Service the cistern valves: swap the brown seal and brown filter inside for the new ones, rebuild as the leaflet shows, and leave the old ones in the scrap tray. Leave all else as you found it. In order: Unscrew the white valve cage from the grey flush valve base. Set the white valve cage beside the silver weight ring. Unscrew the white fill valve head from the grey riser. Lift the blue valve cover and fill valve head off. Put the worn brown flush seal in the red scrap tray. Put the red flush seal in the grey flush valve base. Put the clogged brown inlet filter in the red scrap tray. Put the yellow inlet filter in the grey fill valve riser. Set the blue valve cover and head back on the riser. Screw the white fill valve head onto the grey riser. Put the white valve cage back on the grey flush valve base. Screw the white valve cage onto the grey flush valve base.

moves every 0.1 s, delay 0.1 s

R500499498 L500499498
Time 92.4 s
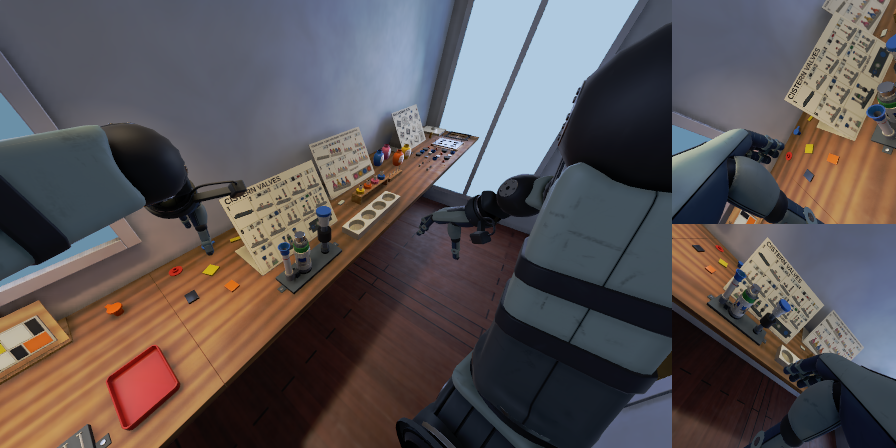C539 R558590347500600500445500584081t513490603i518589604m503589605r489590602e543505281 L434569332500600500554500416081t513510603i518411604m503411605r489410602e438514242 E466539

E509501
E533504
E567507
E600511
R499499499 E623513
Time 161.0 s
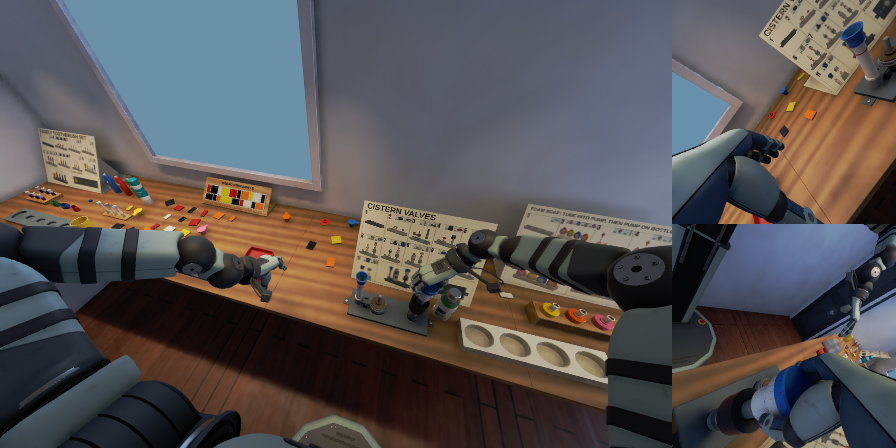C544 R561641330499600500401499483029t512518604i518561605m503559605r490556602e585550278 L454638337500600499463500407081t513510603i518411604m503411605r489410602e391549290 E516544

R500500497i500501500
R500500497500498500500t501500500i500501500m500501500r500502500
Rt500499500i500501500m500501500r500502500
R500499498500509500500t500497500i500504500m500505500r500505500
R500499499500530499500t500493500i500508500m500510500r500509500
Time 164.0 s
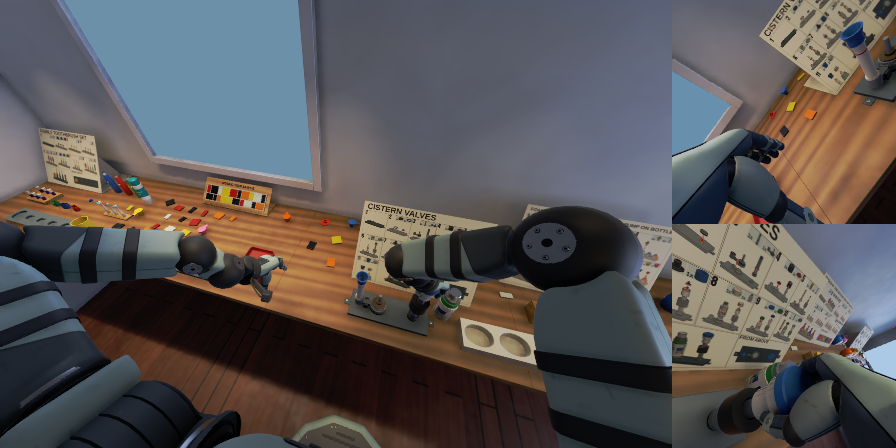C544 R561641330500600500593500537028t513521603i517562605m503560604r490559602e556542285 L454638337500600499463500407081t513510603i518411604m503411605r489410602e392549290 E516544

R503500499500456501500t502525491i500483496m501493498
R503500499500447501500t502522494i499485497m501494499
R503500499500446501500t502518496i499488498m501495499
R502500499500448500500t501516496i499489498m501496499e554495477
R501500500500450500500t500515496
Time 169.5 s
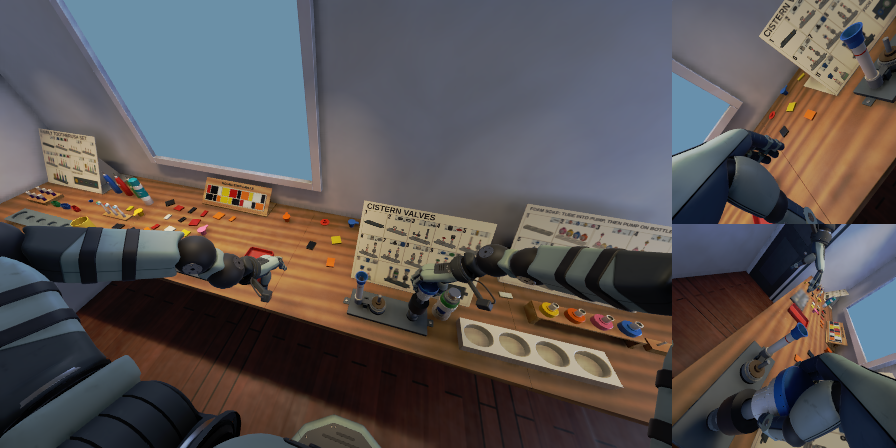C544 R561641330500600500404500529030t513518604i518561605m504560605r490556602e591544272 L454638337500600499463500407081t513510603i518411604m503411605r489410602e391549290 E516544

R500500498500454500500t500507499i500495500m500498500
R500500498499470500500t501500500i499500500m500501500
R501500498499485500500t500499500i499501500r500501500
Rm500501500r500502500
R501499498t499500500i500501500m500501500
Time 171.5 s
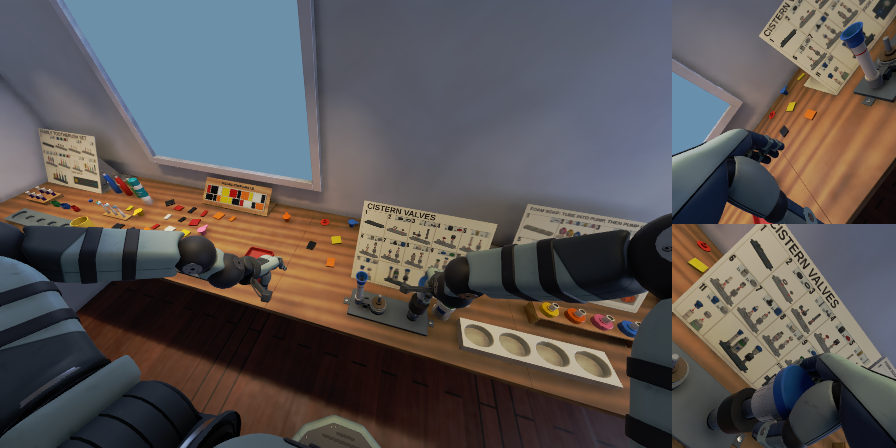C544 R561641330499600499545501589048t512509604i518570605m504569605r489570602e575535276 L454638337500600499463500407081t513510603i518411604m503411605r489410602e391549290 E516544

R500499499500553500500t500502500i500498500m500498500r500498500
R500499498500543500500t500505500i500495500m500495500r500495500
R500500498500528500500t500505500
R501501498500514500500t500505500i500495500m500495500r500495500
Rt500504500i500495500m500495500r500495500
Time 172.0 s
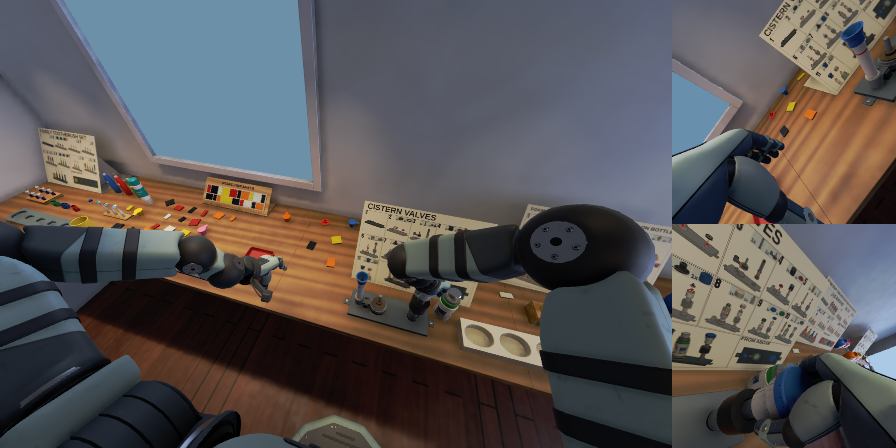C544 R561641329500600500593500537039t512513604i518566605m504565605r490565602e557541284 L454638337500600499463500407081t513510603i518411604m503411605r489410602e392549290 E516544

Rt500504500i500495500m500495500r500495500
Rt500506499m500499499r500495500
Rt502523494i499488497m500495498
Rt504537485i499479493m500491497
Rt504537484i499478493m500490497
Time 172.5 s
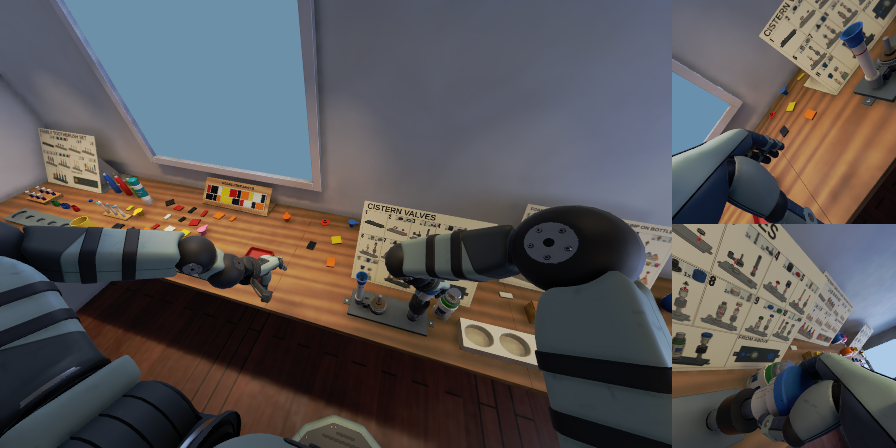C544 R561641329500600500593500536029t513519604i518561605m504560604r490559602e556542285 L454638337500600499463500407081t513510603i518411604m503411605r489410602e391549290 E516544

Rt503531488i499480494r500499500
R502499499500487500500t503523493i499485496m500493498r500497500
R502499499500465500500t502516496i499489498m500495499e523487490
R502498498500450501500t502515497i500490498
R502499498501446501500
R501499499501447501500
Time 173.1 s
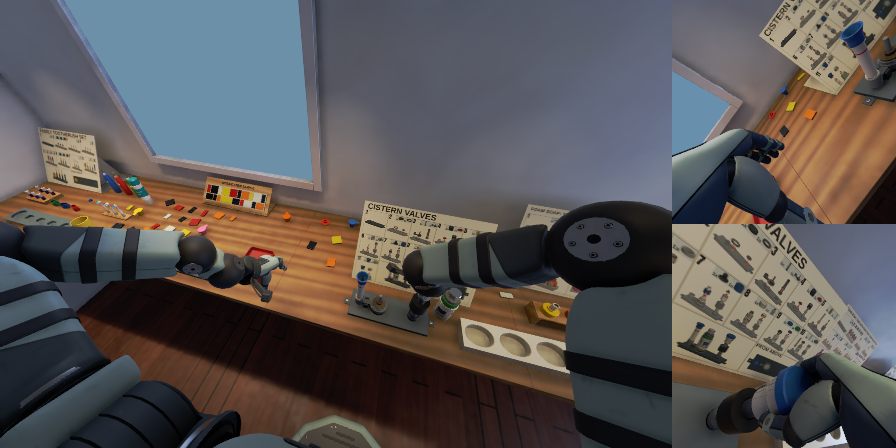C544 R561641329500600499571501571029t513519604i518561605m503560605r490556602e564537281 L454638337500600499463500407081t513510603i518411604m503411605r489410602e392549290 E516544

R500499499500450501500t501515497m501496499
R500499499500451501500t501516496i499489498
R500499499500449501500t501518496i499488498m501495499
R500499499500446501500t501520494i499487497m500494498
R500499499501444501500t501519495
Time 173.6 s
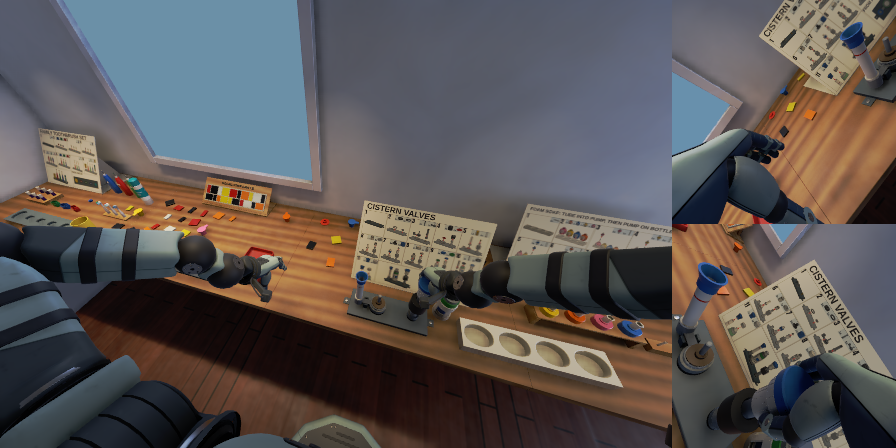C544 R561641330500600499487501599029t513519604i518561605m503560605r490555602e587536269 L454637337500600499463500407081t513510603i518411604m503411605r489410602e391549290 E516544

R500499499501442501500
R500500499500442500500t502520495i500486497
R500500499500442500500i500487497
R500500498500442500500t502519495m501494499
R500500498500443500500t502516496i499489498m501495499
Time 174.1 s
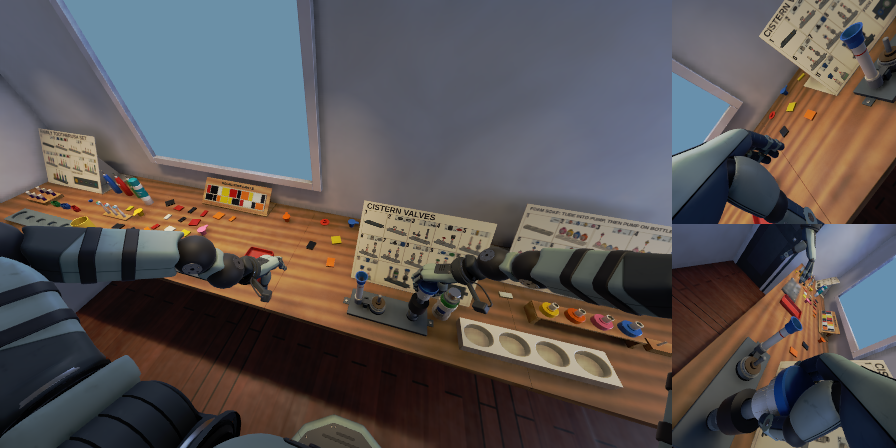C544 R561640330500600500408500539029t512519604i518561605m503560604r490555602e591544272 L454637337500600500463500407081t513510603i518411604m503411605r489410602e391549290 E516544

R500500498499455500500t501507499i499496500m500498500
R500500497499471500500t500499500i500501500m499500500
R500500497500485500500m500501500r500501500
Rr500502500
R500500498t499500500i500501500m500502500
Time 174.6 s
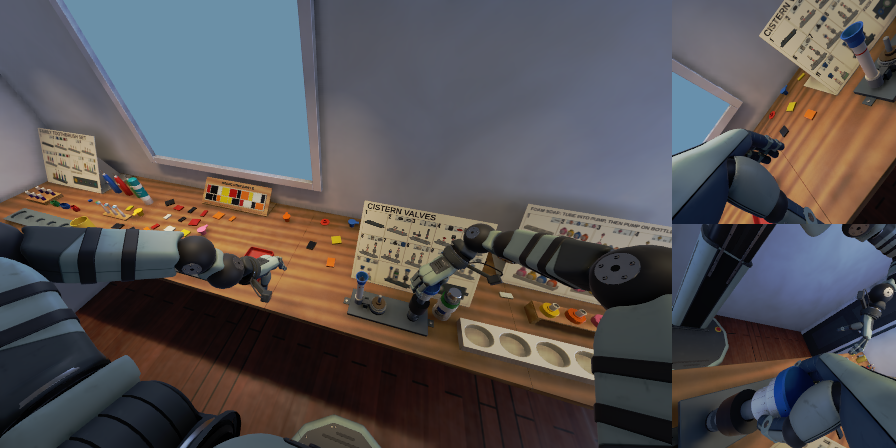C544 R561640330499600500404500471032t512516604i518562605m503561605r490555602e583553280 L454638337500600499463500407081t513510603i518411604m503411605r489410602e391549290 E516544

R500499499499502499500t500499500i500502500m500503500r500503500
R500499499500519499500t500494500i500507500m500506500r500507500
R500499499500541500500t501492500i500509500m500507500r500511500e521482480
R501499498500554500500t501492500i500506500r500511500
R501498498500557500500t501497500i500501500
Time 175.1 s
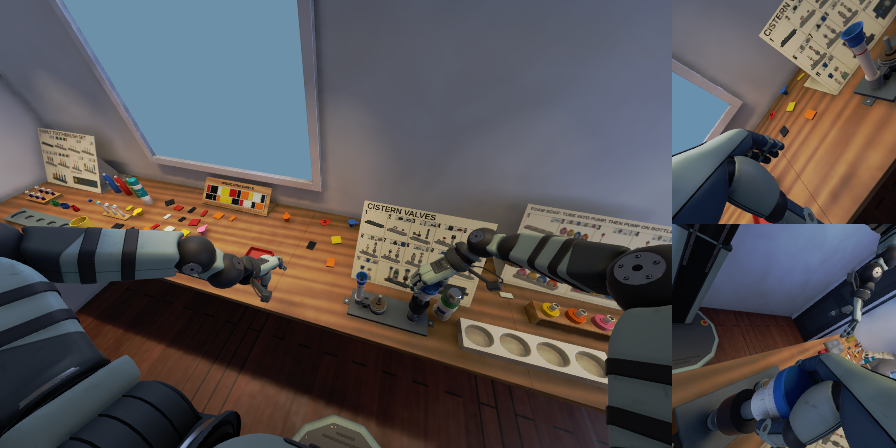C544 R561640330500600500400500499043t512512604i518569605m503567605r489563603e587549277 L454638337500600499463500407081t513510603i518411604m503411605r489410602e391549289 E516544

R501498498501558500500
R501499499501557500500
R500500499500557500500e501488491
R500500500500557500500
R500499500501554499500
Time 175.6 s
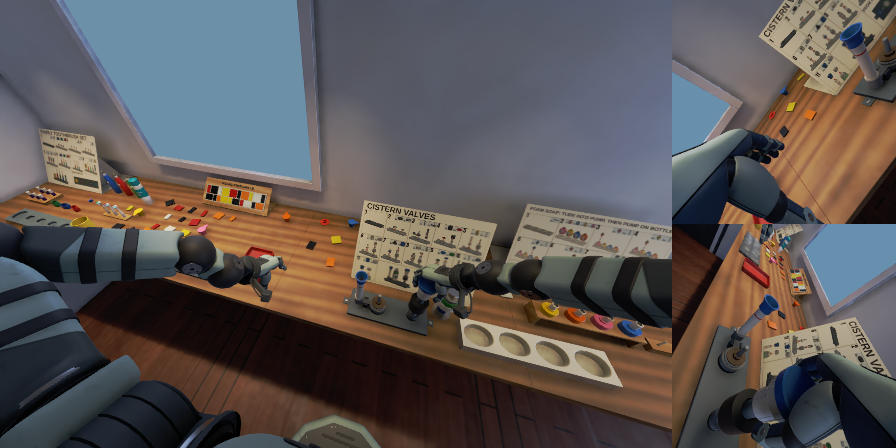C544 R561640330500600499449501586048t513509604i518570605m503569605r490570603e593539267 L454637337500600499463500407081t513510603i518411604m503411605r489410602e391549290 E516544

R500499500501550499500
R500500500500549499500
R500500500500548500500
R500499500501549499500
R500499499500552499500
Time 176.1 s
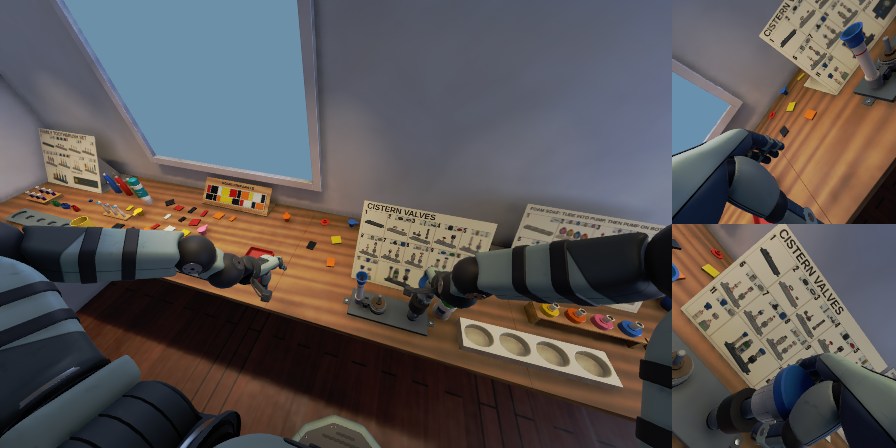C544 R561640330499600499537501593048t513509604i518570605m503569605r490570603e575534276 L454637337500600499463500407081t513510603i518411604m503411605r489410602e391549290 E516544

R500499499500553500500t500503500i500498500m500499500r500498500
R500500499500543500500t500506500i500495500m500495500r500495500
R500500498500528500500r500492500
R500500498500513500500t500505500i500495500m500495500r500495500
Rt500504500i500495500m500495500r500494500
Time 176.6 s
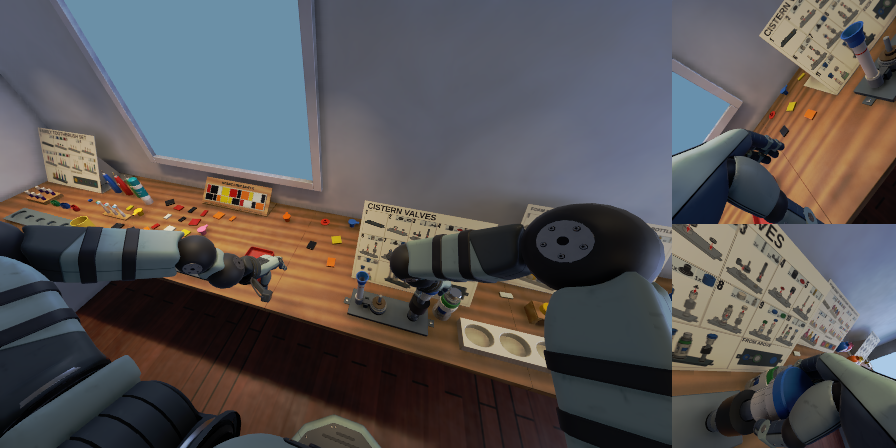C544 R561640329500600500592500539040t513513604i518566605m503566605r490566603e557541284 L454638337500600499463500407081t513510603i518411604m503411605r489410602e392549290 E516544

Rt500500501i500495500m500495500
R501500499500496500500t500506500m500499500r500496500e504502501
R501500499500477500500t502524494i499489497m500496498e515493495
R501500499500456500500t504539484i499480494m501491497
R502500498500447500500t504538483i499478493m501490497
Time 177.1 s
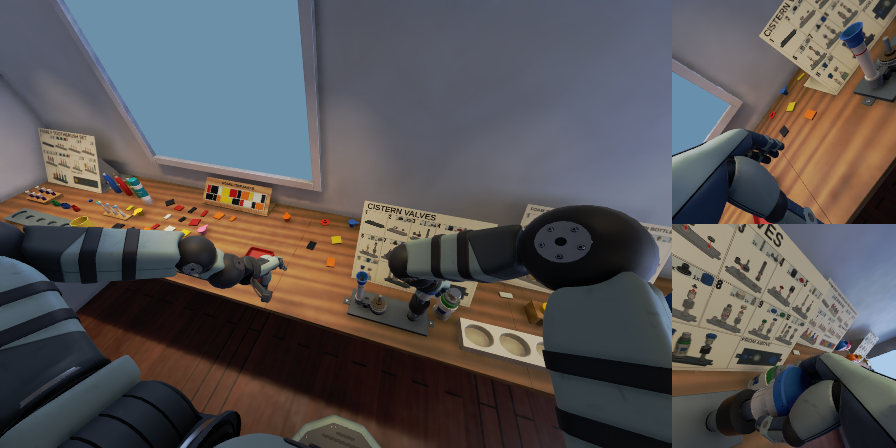C544 R561640330500600500588500548031t513518604i518561605m503561605r490559603e559540283 L454638337500600499463500407081t513510603i518411604m503411605r489410602e392549290 E516544

R502500499500447500500t503529489i499482495m501493498
R502500499500449501500t502523493i499486497m500495499
R501500499500450501500t501519494i500488497e545498477
R501500499500450501500t501517495i500489498m500496499
R501500499500448500500t501514496i500490498m500497499
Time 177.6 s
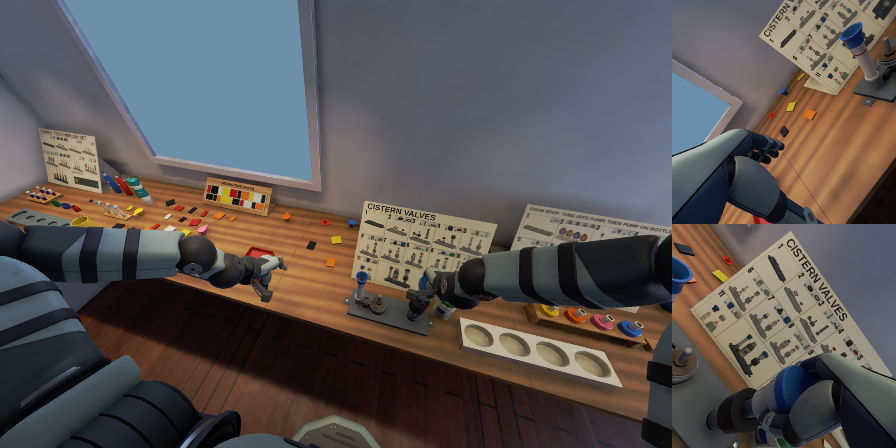C544 R561641330500600500514500599029t513520604i517562605m503560605r490559603e581534273 L454638337500600499463500407081t513510603i518411604m503411605r489410602e391549291 E516544

R500501499500445501500t501513497
R500500499500443501500
R500500499500442501500t501516496i500489498
R500500499500441500500t501520495i499487498m501496499
R500500499500441500500t502524493i499485497m501495499
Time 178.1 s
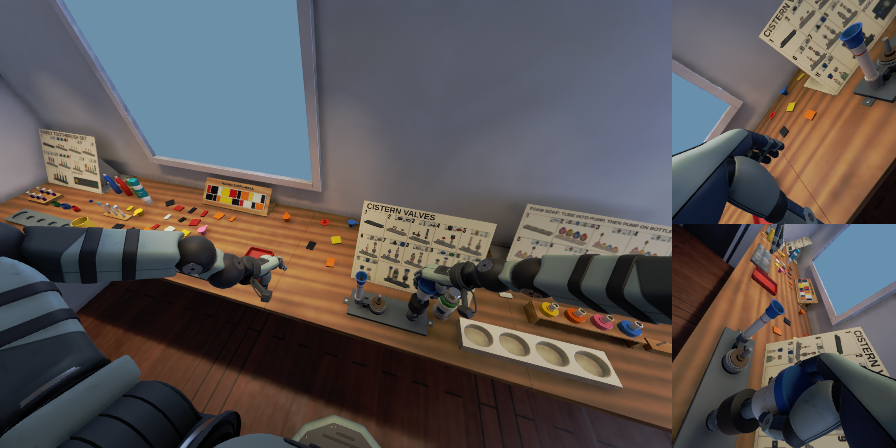C544 R560640330500600500425500566029t513519603i518562605m503560604r490559603e591540269 L454638337500600499463500407081t513510603i518411604m503411605r489410602e391550290 E516544

R500501499500442500500t502524492i499484496m500494498
R500501499500448500500t501515496i500490498m500497499
R500501498499462500500t500502500i500499500m500499500
R500501498499478500500t500499500i500501500m500501500r500501500
R500501498500490499500i500501500m500501500
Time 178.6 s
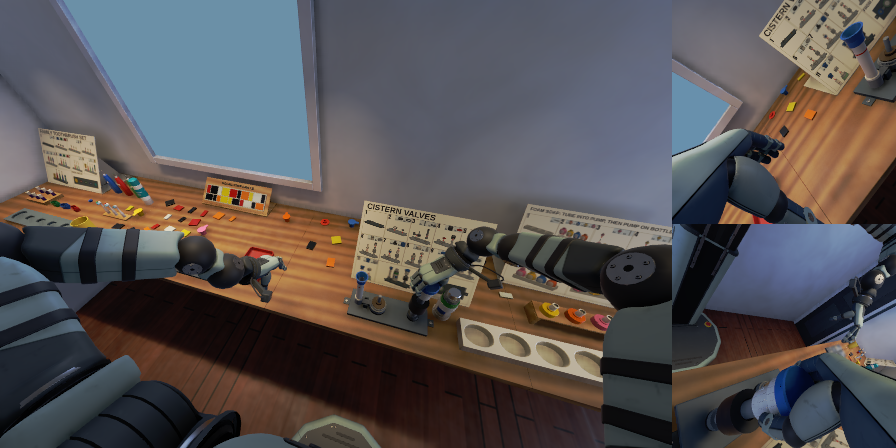C544 R561640330499600500402500479030t513519604i518562605m503560604r490559603e584552280 L454638337500600499463500407081t513510603i518411604m503411605r489410602e391549290 E516544

Rt500500499i500501500m500502500r500502500
R500500498t500499500i500501500m500502500r500502500
R500499499500509500500t500497500i500504500m500504500r500505500
R500499499500530500500t500492501i500508500m500507500r500509500
R501499498500549500500t500491501r500509500
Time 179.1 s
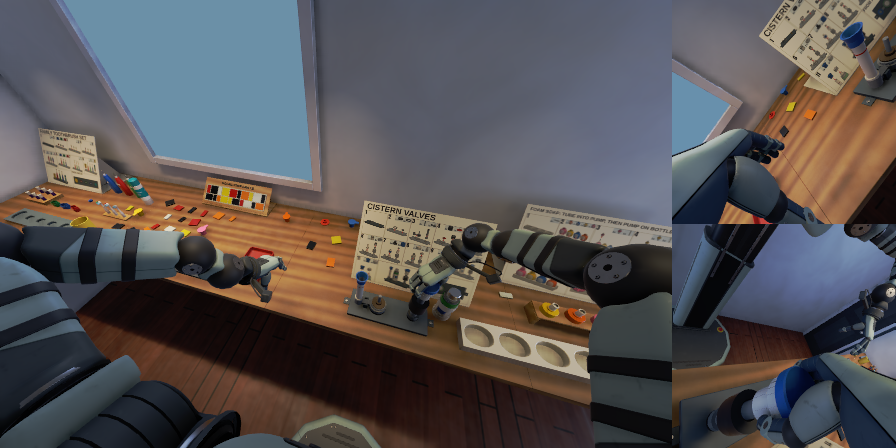C544 R561641330500600500403500475035t513516603i518565605m503563604r489562603e583552281 L454638337500600499463500407081t513510603i518411604m503411605r489410602e391550290 E516544

R501498497500557500500t500494501i500503501m500504501
R501498497500558500500t500498500i500499500r500502499e518479476
R501498498501557500500
R501499499501557500500t500501500i500499500
R500500500500557500500
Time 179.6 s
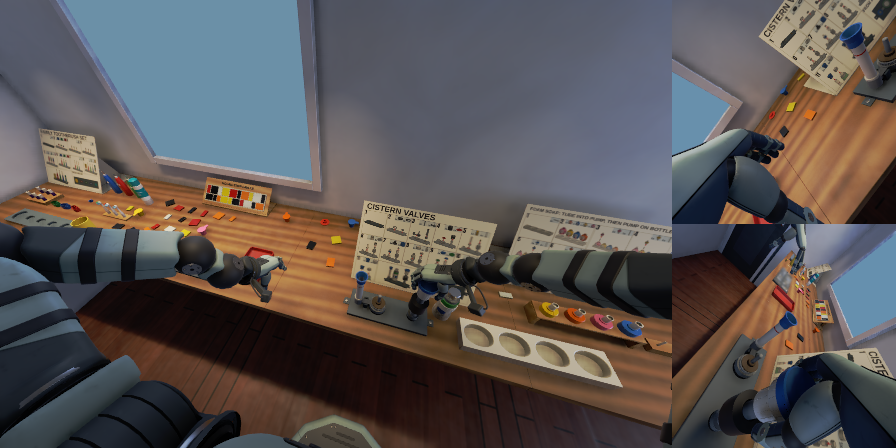C544 R561640330500600499425501566048t513508604i518570605m503569605r489570602e591540269 L454637337500600500463500407081t513510603i518411604m503411605r489410602e391550290 E516544

R500500500500556499500
R500499500501552499500
R500498500501549500500
R501499500501548500500
R501499500500548499500
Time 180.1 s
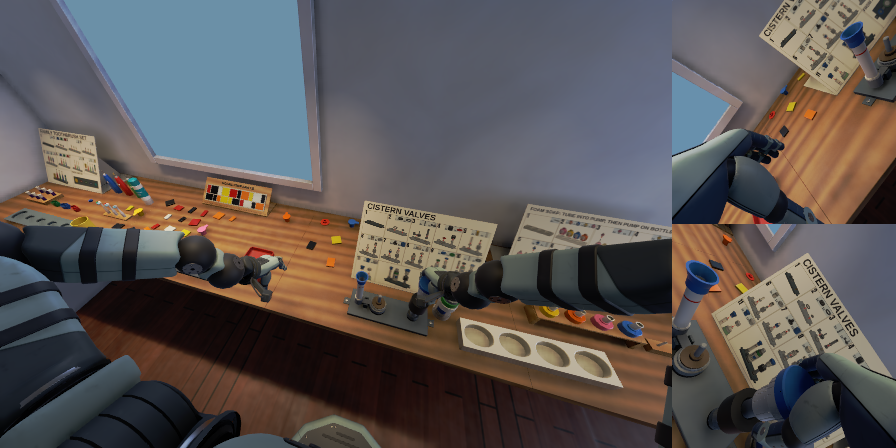C544 R561640329500600499512501599048t513509604i518570605m503569605r489570602e579533272 L454638337500600499463500407081t513510603i518411604m503411605r489410602e391549290 E516544

R500500500500551500500
R500500499500555500500
R501500498500549499500t500504500i500497500m500496500r500497500
R501500498500535499500t500505500i500493500m500495500r500493500
R501501498500520500500t500505500i500495500m500495500r500495500
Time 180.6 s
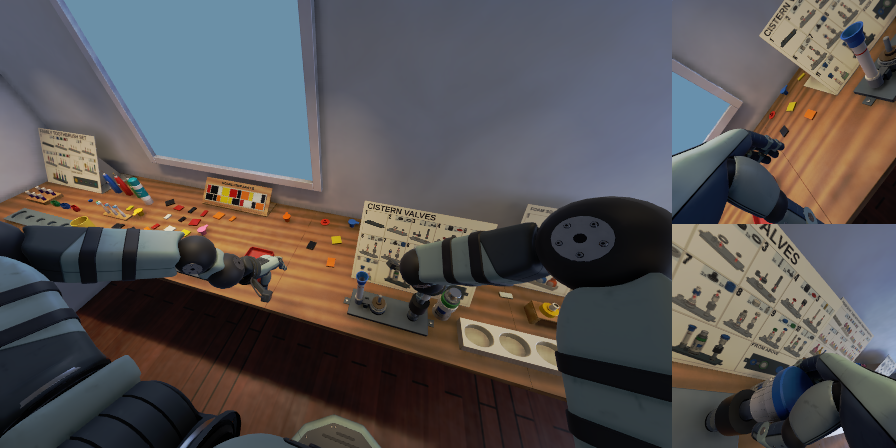C544 R561640330500600500585500552047t513510604i518569605m503569605r489570602e557538282 L454638337500600499463500407081t513510603i518411604m503411605r489410602e392549290 E516544

Rt500504500i500495500m500495500r500495500
R500500499500502500500t500499500m500497500r500495500
Rt501516497i500491498m500496498r500495500
Rt503533489i499483495m501492497
Rt505542481i499477492m501489496
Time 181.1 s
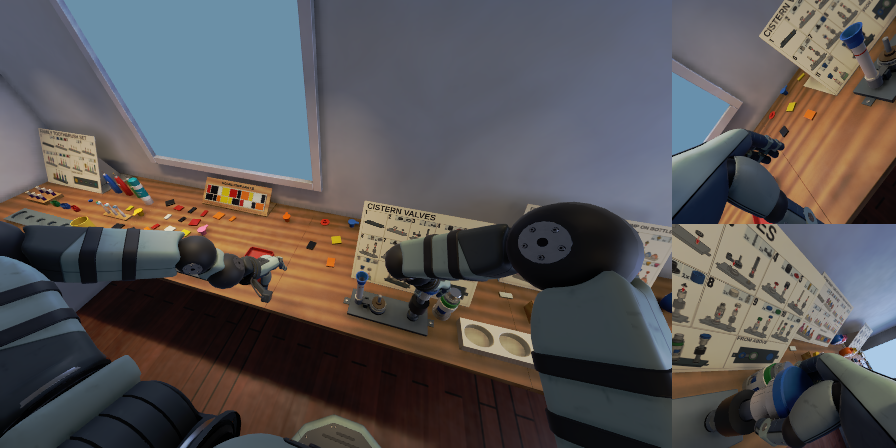C544 R561640330500600500593500536034t513515604i518562605m503562605r490561602e554540284 L454638337500600499463500407081t513510603i518411604m503411605r489410602e391549290 E516544

Rt504537484
R502499499500488500500t503531488i500478494m500491498r500497500
R502499499500465501500t503529489i500481495m500492498r500496500e523487491
R502499499500450501500t503525492i500483496m500493499
R502500499500446501500t503520494i499486497m500495499
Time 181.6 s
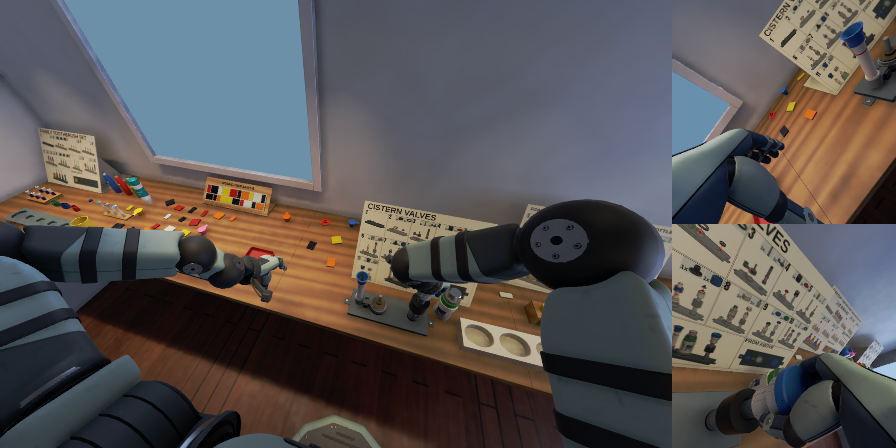C544 R561640330500600499583500555028t512520604i518561605m503559604r490557602e558538282 L454638337500600499463500407081t513510603i518411604m503411605r489410602e392549290 E516544

R501500499500447501500t502515496i499489498m500497499
R501500499500449501500t501512498i499491499
R500500499500451501500t500511498i500491499m501498500
R500500498500449501500t500512498i500490499
R500501498500446501500t500515497i500489498m501497500e538515485
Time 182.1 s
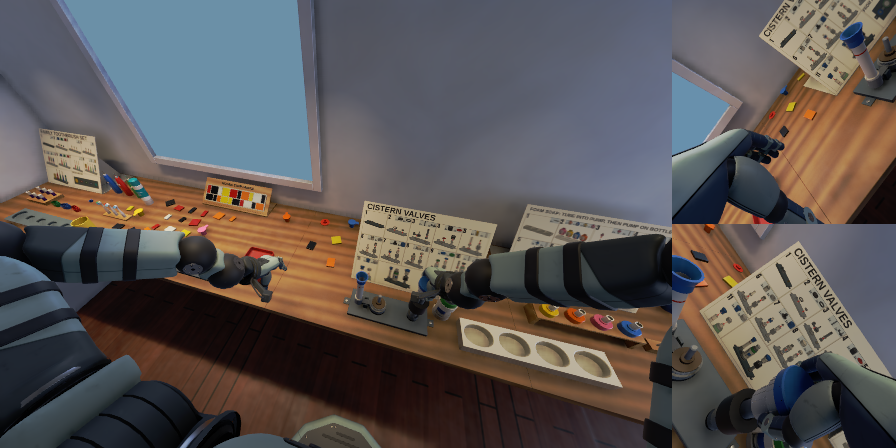C544 R561640330500600499506501600030t513518604i517562605m503559604r490555602e581533272 L454638337500600499463500407081t513510603i518411604m503411605r489410602e391550291 E516544

R500501498500443501500t501518496i500487497m500496499
R500501498500442501500
R500501498500441500500
R500500498500441500500
R500500498499442500500
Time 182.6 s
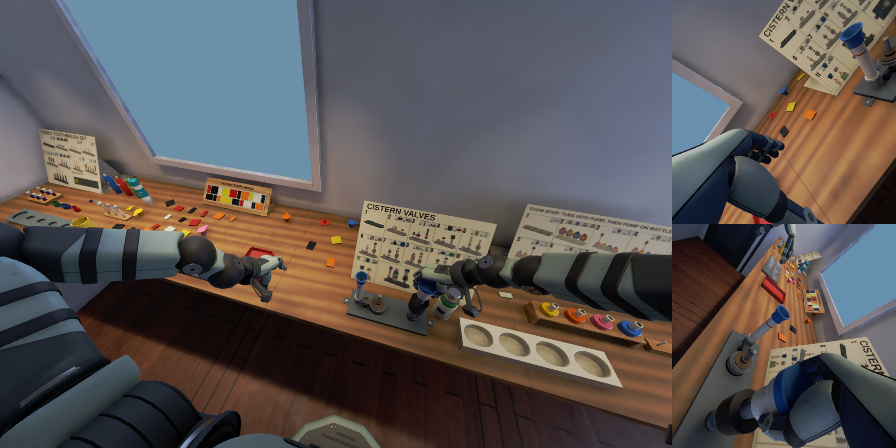C544 R561640330500600500419500558029t512518604i518561605m503559605r490555602e591541270 L454638337500600499463500407081t513510603i518411604m503411605r489410602e391550291 E516544

R501500498499443500500t501515497i499490498
R501500497500454500500t500506499i500496499m500499499
R501500497500470500500t500499500i501500500m500501500
R501500498500485500500i501500500r500501500
R501500498500494500500t500499500i500501500m500501500r500502500
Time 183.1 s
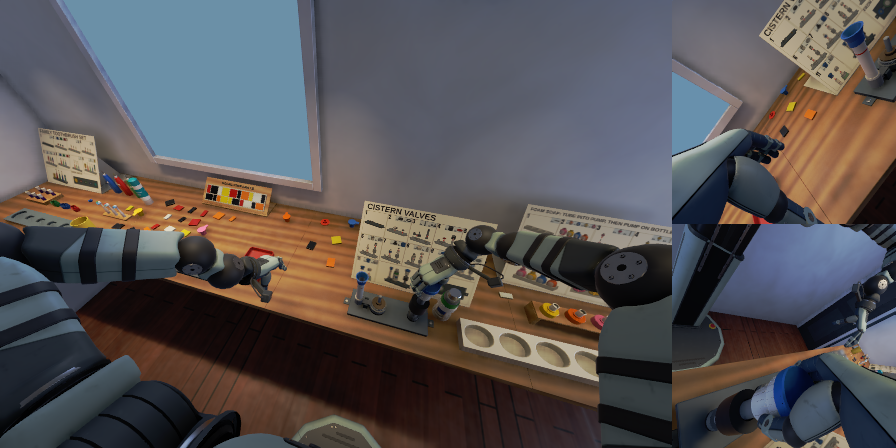C544 R561640330500600500403500476031t512517604i518562605m503560604r490555602e583552280 L454638337500600499463500407081t513510603i518411604m503411605r489410602e391550290 E516544

Rm500501500
R502500498500501500500t500498500i499502500m500503500r500503500
R501499499500519500500t500494500i500506500m500508500r500507500
R500499499500541500500t500492500i499508500m500510500r500512500
R500499498500554500500t500494500i499507500m500506500e522476475
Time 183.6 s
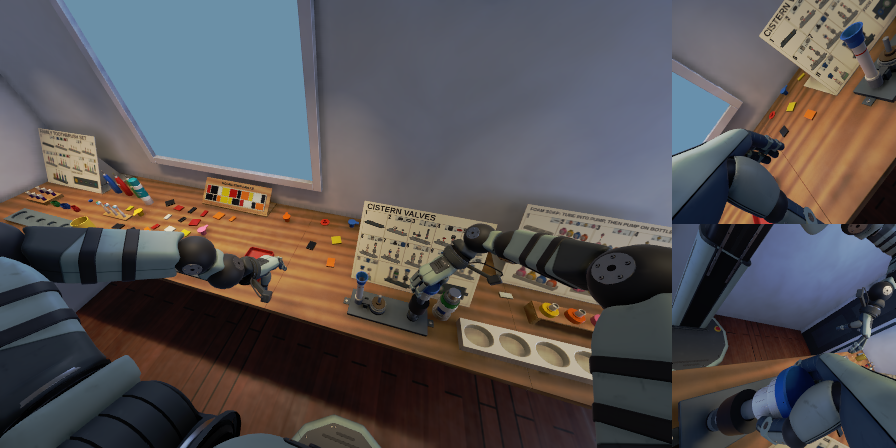C544 R561640330500600500402500481038t512515604i518566605m503564605r489560602e584551280 L454638337500600499463500407081t513510603i518411604m503411605r489410602e391550290 E516544

R500499497500557500500i500502500
R500498498500557500500i500499500
R500499499500557500500
R500500500501558500500
R501500500501557499500i500499500
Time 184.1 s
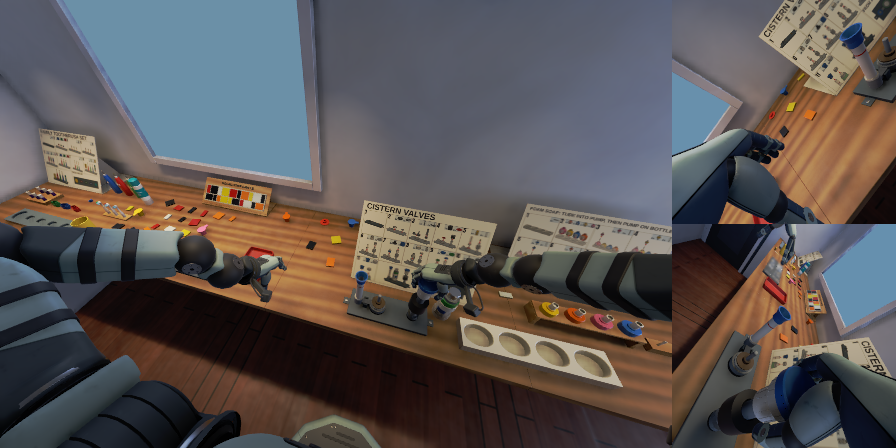C544 R560640330500600499432501573049t512509604i518570605m503570605r490569602e591539269 L454637337500600500463500407081t513510603i518411604m503411605r489410602e391549290 E516544

R501499500500554499500
R501499499500550499500
R500499500501549500500
R500499500501548500500
R500499500500549499500
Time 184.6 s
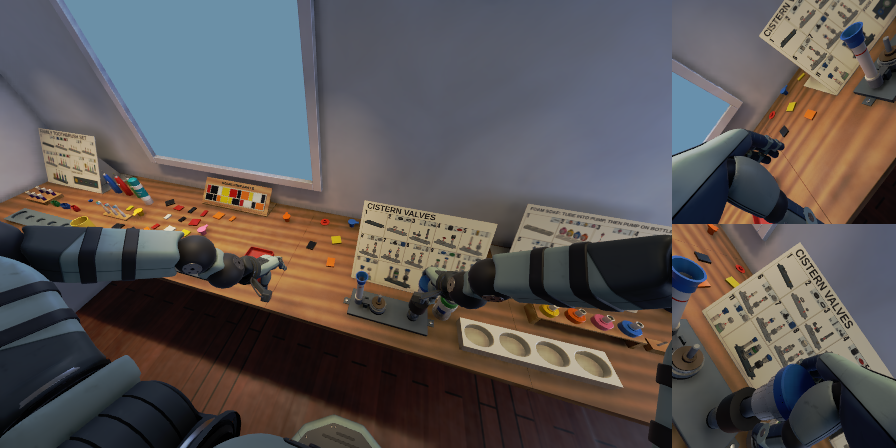C544 R561640330500600499521501598049t512508604i518570605m503570605r490569602e577533273 L454637337500600499463500407081t513510603i518411604m503411605r489410602e391549290 E516544

R500500500500552499500e455515523
R500500499500553499500t500503500i500498500m500499500r500498500
R500500498500543500500t500506500i500495500m500495500r500495500
R500500498500528500500i500495500m500492500
R500500499500513500500t500505500i500495500m500496500r500495500
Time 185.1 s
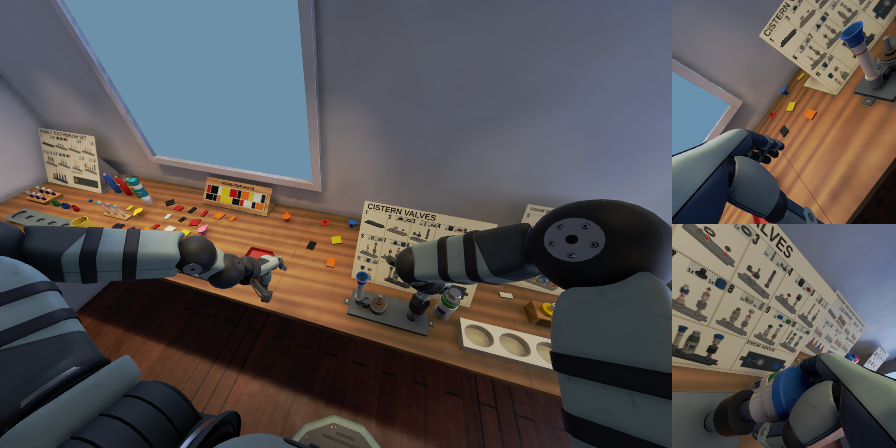C544 R561640329500600500589500546045t512511604i518568605m503569605r490568602e557539283 L454638337500600499463500407081t513510603i518411604m503411605r489410602e392549290 E516544

R500500499500504500500t500504500i500495500m500496500r500495500
Rt500499500i500496500m500496500
R500499499500496500500t501507500i500497500m501499500r500496500
R501499499500477500500t502524494i500488497m501495498
R501499499500456500500t505539485i499479494m501491497
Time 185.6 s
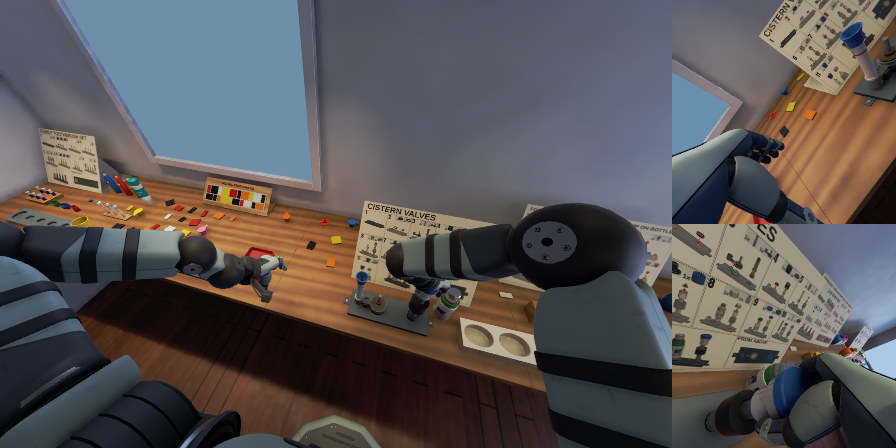C544 R561640330500600500593500537034t512515604i518562605m503561605r490561602e555540284 L454638337500600499463500407081t513510603i518411604m503411605r489410602e391549290 E516544

R502499498500447500500t505539482i499478492m500489496
R503499498500446501500t504536485i499477493m500488497r500499500
R503499498500448501500t502528490i500482495m500490498r500497500
R503499499501451500500t500524492i500484496m501491498
R502499499500450500500t500520494i500487497m501494498
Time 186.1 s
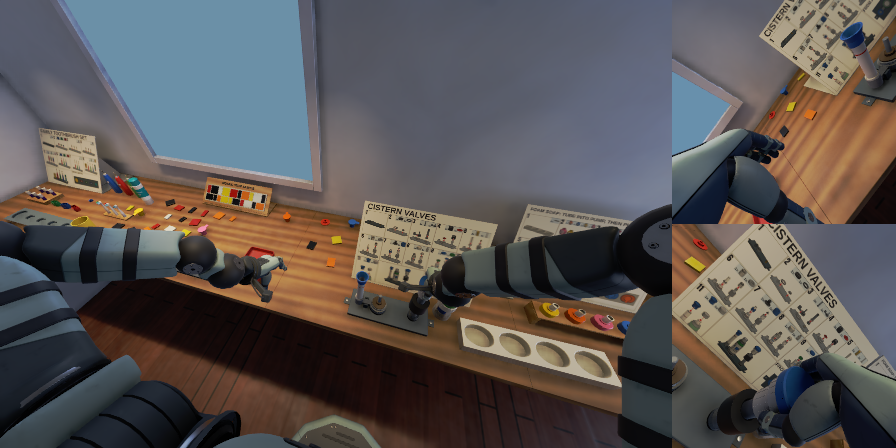C544 R561640330500600499531501595028t514520604i517561605m503561605r490558602e574533275 L454638337500600499463500407081t513510603i518411604m503411605r489410602e392549291 E516544

R502499499500448501500t499516496i500489498m500495499
R502499499500445501500t499513497i500491499e533516488
R502499499500443501500t499512498
R502500500500442501500i500490498
R501500499500441500500t499514497
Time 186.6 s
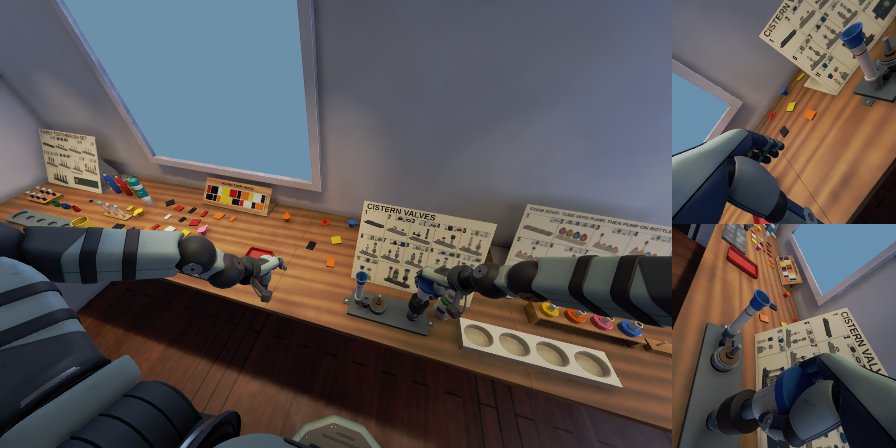C544 R560640330500600500441500581030t513519604i518561605m503561605r490556602e591538268 L454638337500600500463500407081t513510603i518411604m503411605r489410602e391550291 E516544

R501500499500441500500
R500500499500441500500t499517496i499489498
R500500499500447500500t500510498i499494499m500497499
R500500499500462500500t500502500i500499500m500499500
R500500499500477500500t500499500i500501500m500501500r500501500
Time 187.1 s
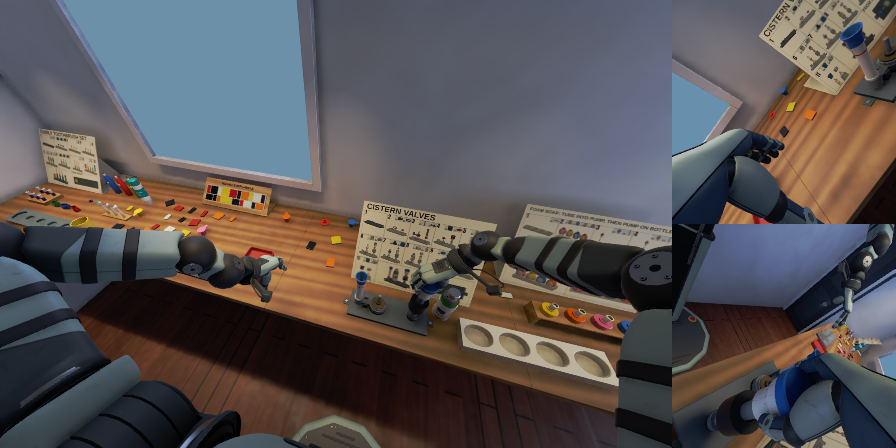C544 R560640330500600500400500491030t513518604i518561605m503561605r490556602e585549278 L454638337500600499463500407081t513510603i518411604m503411605r489410602e391550290 E516544

hold
Rt499500500i500501500m500501500r500502500
Rt499500500i500501500m500502500r500502500
R500499499500508500500t499496500i500504500m500504500r500505500
R500500498500529500500t499492500i500508500m500507500r500510500
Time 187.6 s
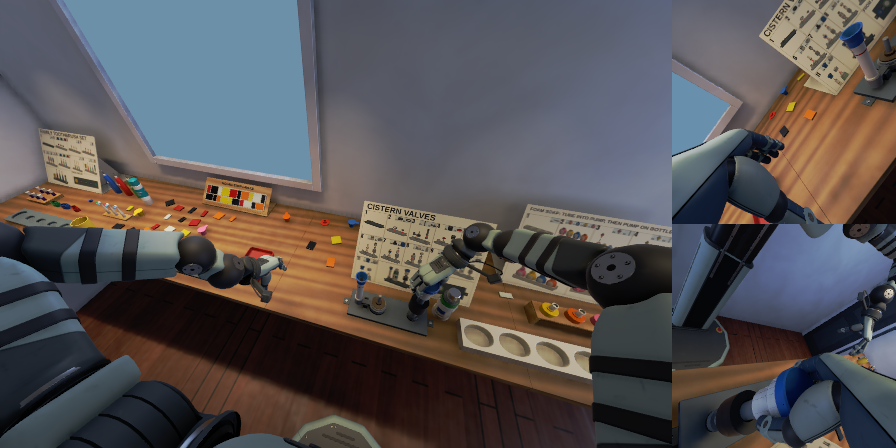C544 R561640330500600500404500472034t513516604i518563605m503562605r490558602e583552281 L454638337500600499463500407081t513510603i518411604m503411605r489410602e391550290 E516544

R500500498500548500500t500492500i500509500r500511500
R501499497500557500500i500504500e522476474
R501498498500558500500t500499500
R501498499500557500500t500501500i500498500
R500499500500557500500
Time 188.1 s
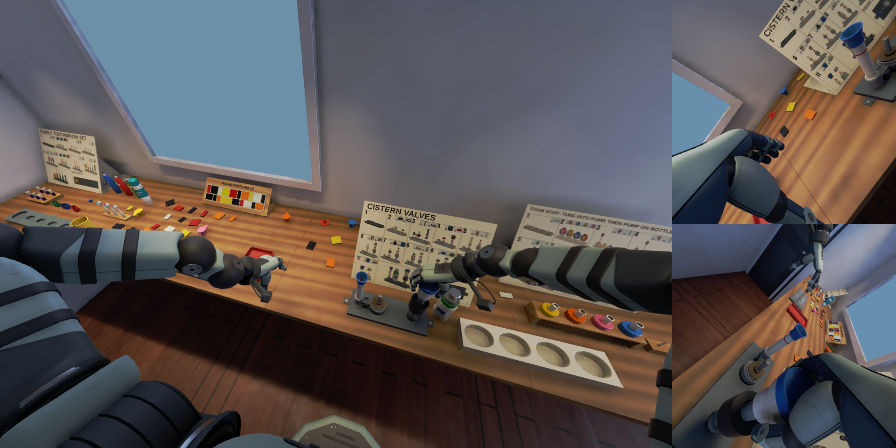C544 R560640330500600499413500549049t512508604i518571605m503569605r489570602e591542271 L454638337500600499463500407081t513510603i518411604m503411605r489410602e391550290 E516544

R500500500500557499500
R501500500500556499500
R501499500501552499500e471490513
R500499499501549499500
R500499499501548499500
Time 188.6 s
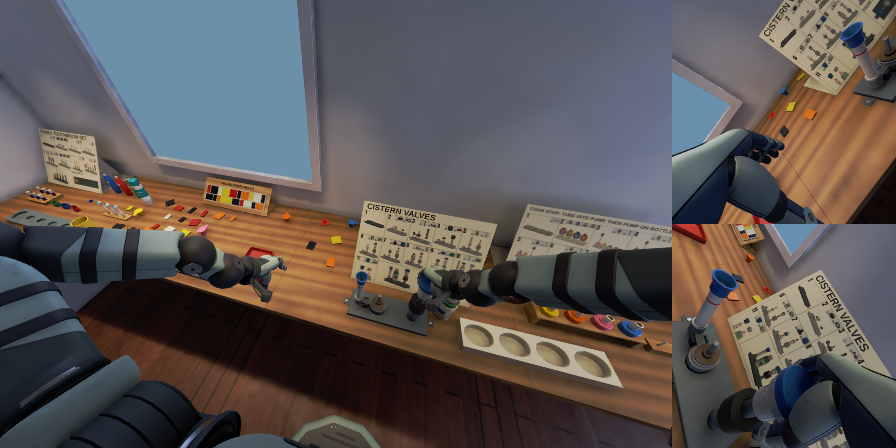C544 R561640330500600499496501600048t512509604i518570605m503569605r490570602e584534270 L454638337500600499463500407081t513510603i518411604m503411605r489410602e391549290 E516544

R500499500501548500500
R500500500500550500500
R501500500500554500500
R500500499500549499500t500504500i500496500m500497500r500497500
R499500498500536500500t500505500i500495500m500495500r500495500
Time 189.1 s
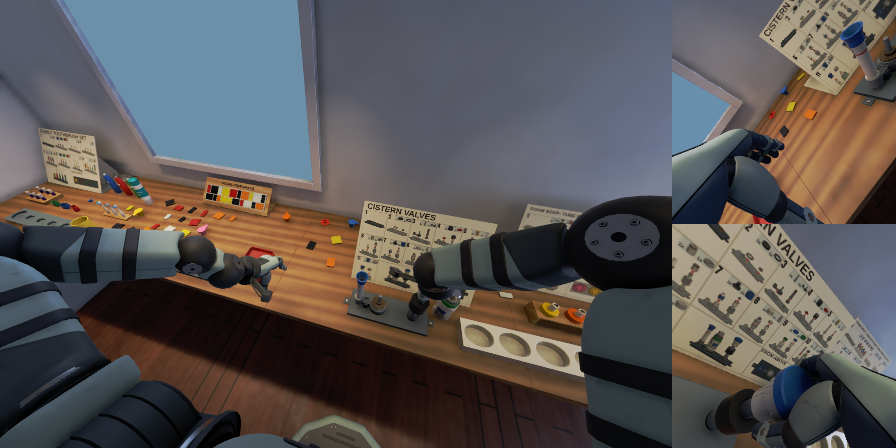C544 R561640330499600500575500566048t512509604i518569605m503569605r490570602e561536281 L454638337500600499463500407081t513510603i518411604m503411605r489410602e391549290 E516544

R500500498500520500500t500505500i500495500
R502500498500508500500t500504500i500495500m500495500r500495500
Rt500504500i500495500m500495500r500495500
Rt500499500i499500500m501500500r500495500
Rt501516497i499492499m501497499r500496500
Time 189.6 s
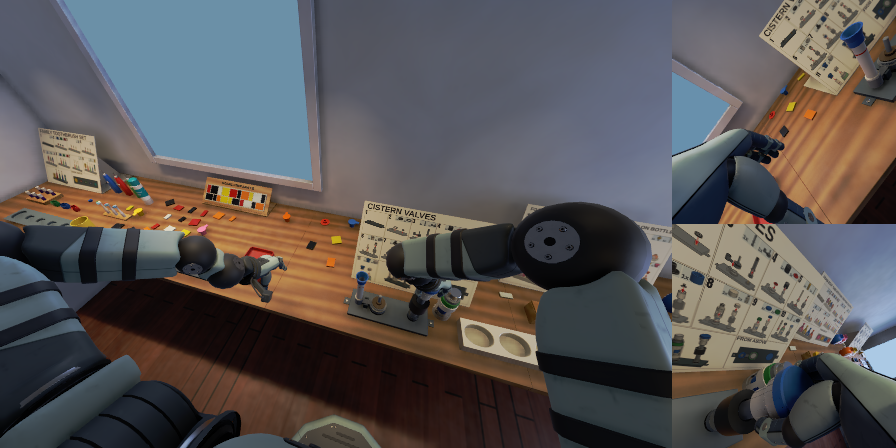C544 R561640329500600500593500536035t513514604i518562605m503562605r490563602e555540284 L454638337500600499463500407081t513510603i518411604m503411605r489410602e391549290 E516544

Rt503533489i499483495m500493497
Rt505542481i500476492m500489496
Rt504536485i500478493m500492498
R501499499500497500500t504530489i499480494m500492498r500497500
R502499500500477500500t503527491i498483496m500493499
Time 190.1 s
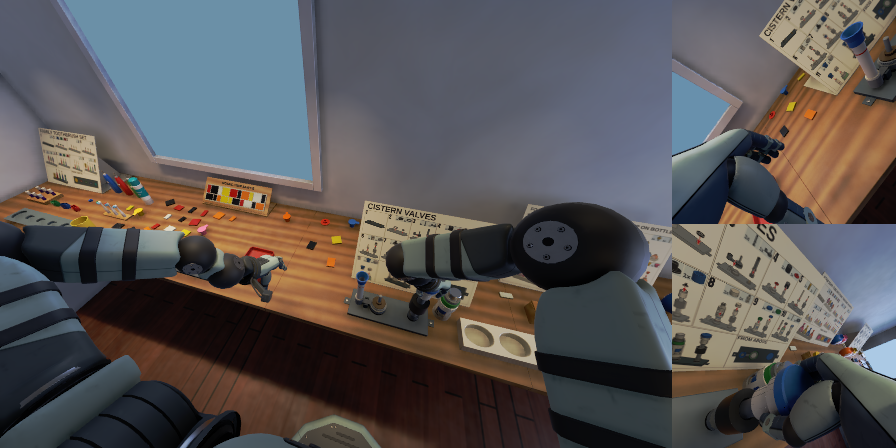C544 R561640329500600500593500536028t512520603i519561605m503560604r490559602e555540284 L454638337500600499463500407081t513510603i518411604m503411605r489410602e392549290 E516544

R502500500500456500500t503523493i498485497m500494499r500497500
R502500499500447501500t503519495i499488497m501496499
R501500499500447501500t502513497i500490498m501497499e550489480
R500500499500448501500t501511498i500492499m501498500
R500500499500450501500
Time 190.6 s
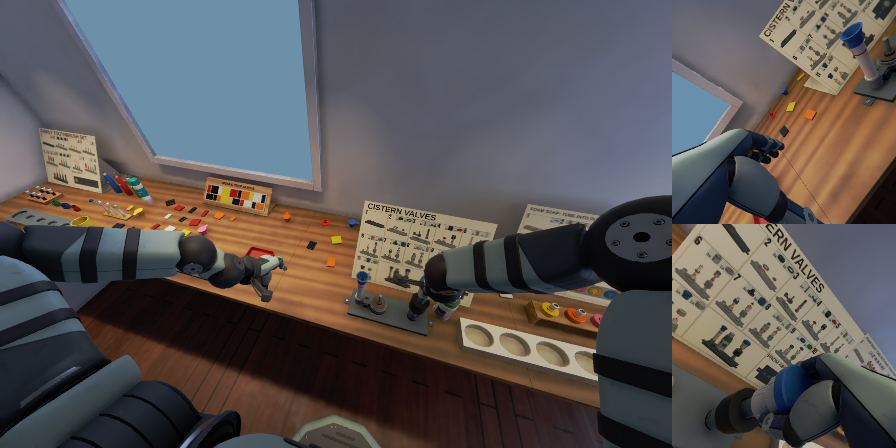C544 R561640330500600499548500587029t513519604i517561605m503560604r490556602e569534278 L454638337500600500463500407081t513510603i518411604m503411605r489410602e392549291 E516544

R499500498500450501500t501514497i500489498m500497499
R499500498500447501500t501519496i500486497m500495499
R500501499500445501500t502520495
R500501499500443501500t503521495i499486497
R500500498500442501500t503520495
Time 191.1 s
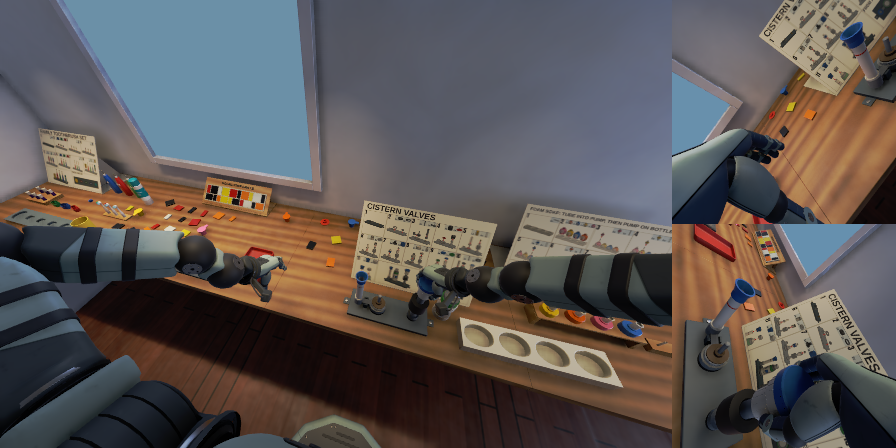C544 R561640330500600500458501591029t512519604i518561605m503560605r490556602e590537267 L454638337500600499463500407081t513510603i518411604m503411605r489410602e391549290 E516544

R500500498500442501500t503519495i499487497
R500500498500442500500t503518496i499488498
R500500498500442500500t503517496i499489498
R500500498499451500500
R500500497499472500500t502516497i500489498m500496499
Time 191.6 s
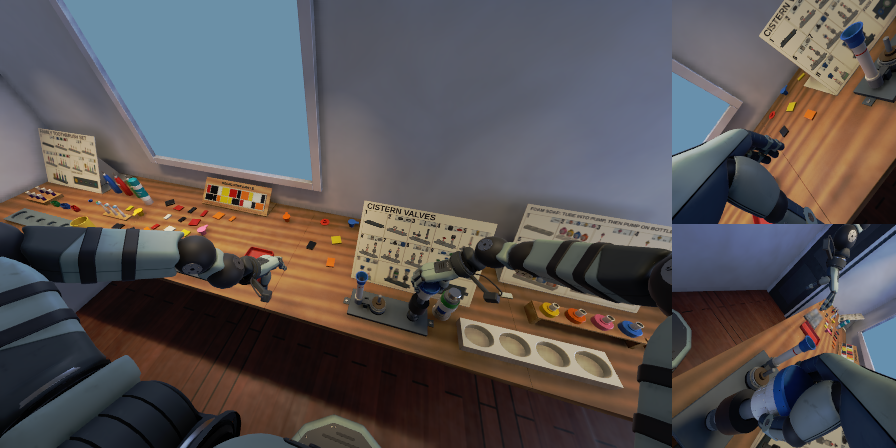C544 R561640330500600500400500509029t512519604i518561605m503560605r490556602e587546275 L454638337500600499463500407081t513510603i518411604m503411605r489410602e391549290 E516544

Rt502515497
R501500497i500490498
Ri499489498
Rt502512498i499491499m500497499
R500500498500497500500t501505500i500497500m500499500
